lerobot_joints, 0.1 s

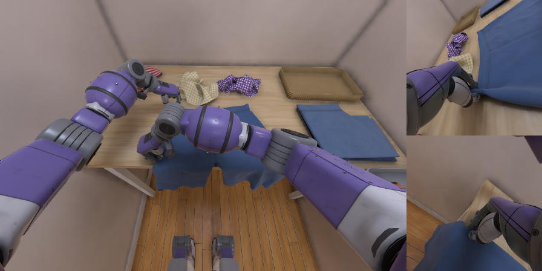R joints 74 6 -77 90 58 -64 -15, 374 171 818, 0 -7 -100, 0 100 -7, 0, tips 15 39 123, 23 52 125, 5 55 124, -10 43 56. L joints 75 21 -37 54 71 -69 -56, 620 136 827, 0 0 -100, -42 91 0, 0, tips 17 -44 122, 24 -57 126, 6 -53 124, -10 -43 56. Torso joints 443. Base. Head 0 57. Camera 151 0 1313, 54 0 -84, 0 -100 0
{"right_j1.pos": 74.2, "right_j2.pos": 5.6, "right_j3.pos": -77.1, "right_j4.pos": 89.6, "right_j5.pos": 57.6, "right_j6.pos": -64.0, "right_j7.pos": -14.6, "right_grip.pos": 0, "right_thumb_x.pos": 15.0, "right_thumb_y.pos": 39.1, "right_thumb_z.pos": 123.2, "right_index_x.pos": 23.4, "right_index_y.pos": 52.3, "right_index_z.pos": 124.9, "right_middle_x.pos": 5.2, "right_middle_y.pos": 54.6, "right_middle_z.pos": 124.5, "right_ring_x.pos": -10.3, "right_ring_y.pos": 42.9, "right_ring_z.pos": 55.5, "left_j1.pos": 75.1, "left_j2.pos": 21.1, "left_j3.pos": -37.4, "left_j4.pos": 53.6, "left_j5.pos": 70.7, "left_j6.pos": -69.2, "left_j7.pos": -56.4, "left_grip.pos": 0, "left_thumb_x.pos": 17.2, "left_thumb_y.pos": -44.2, "left_thumb_z.pos": 122.3, "left_index_x.pos": 24.0, "left_index_y.pos": -57.2, "left_index_z.pos": 125.6, "left_middle_x.pos": 5.8, "left_middle_y.pos": -53.3, "left_middle_z.pos": 124.2, "left_ring_x.pos": -10.1, "left_ring_y.pos": -42.9, "left_ring_z.pos": 55.7, "t1.pos": 442.7, "forward.pos": 0.0, "left.pos": 0.0, "turn_left.pos": 0.0, "pan.pos": 0.0, "tilt.pos": 57.2}

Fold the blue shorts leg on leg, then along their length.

{"right_j1.pos": 74.1, "right_j2.pos": 6.2, "right_j3.pos": -76.8, "right_j4.pos": 90.6, "right_j5.pos": 57.6, "right_j6.pos": -63.9, "right_j7.pos": -14.4, "right_grip.pos": 0, "right_thumb_x.pos": 17.8, "right_thumb_y.pos": 57.5, "right_thumb_z.pos": 116.0, "right_index_x.pos": 21.2, "right_index_y.pos": 42.6, "right_index_z.pos": 120.9, "right_middle_x.pos": 5.1, "right_middle_y.pos": 44.8, "right_middle_z.pos": 119.4, "right_ring_x.pos": -10.3, "right_ring_y.pos": 42.6, "right_ring_z.pos": 55.6, "left_j1.pos": 75.2, "left_j2.pos": 21.2, "left_j3.pos": -37.4, "left_j4.pos": 54.2, "left_j5.pos": 70.6, "left_j6.pos": -69.5, "left_j7.pos": -55.8, "left_grip.pos": 0, "left_thumb_x.pos": 17.4, "left_thumb_y.pos": -59.3, "left_thumb_z.pos": 115.0, "left_index_x.pos": 21.4, "left_index_y.pos": -45.4, "left_index_z.pos": 120.9, "left_middle_x.pos": 5.3, "left_middle_y.pos": -45.9, "left_middle_z.pos": 120.4, "left_ring_x.pos": -10.1, "left_ring_y.pos": -42.1, "left_ring_z.pos": 56.4, "t1.pos": 442.7, "forward.pos": 0.1, "left.pos": 0.0, "turn_left.pos": 0.0, "pan.pos": 0.0, "tilt.pos": 57.1}
